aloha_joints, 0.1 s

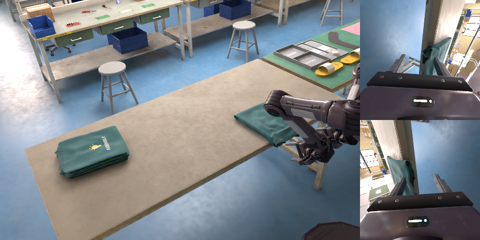R joints 70 16 -131 110 -70 -90 109, 395 -97 8, 83 0 -56, -56 0 -83, 75. L joints 82 15 -149 117 -15 -88 71, 397 107 16, 84 -1 -54, 54 -1 84, 75. Torso joints 760. Base. Camera -385 1187 1147, 71 -41 -58, -54 -84 -8
[1.439, 0.263, -2.601, 2.046, -0.269, -1.537, 1.239, 0.68, 1.218, 0.274, -2.285, 1.926, -1.228, -1.563, 1.910, 0.68, 0.760, 0.000, 0.000, 0.000]

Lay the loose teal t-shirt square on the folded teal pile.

[1.356, 0.201, -2.563, 1.933, -0.573, -1.654, 1.535, 0.68, 1.179, 0.242, -2.330, 1.836, -1.184, -1.706, 1.924, 0.68, 0.759, 0.000, 0.000, 0.000]
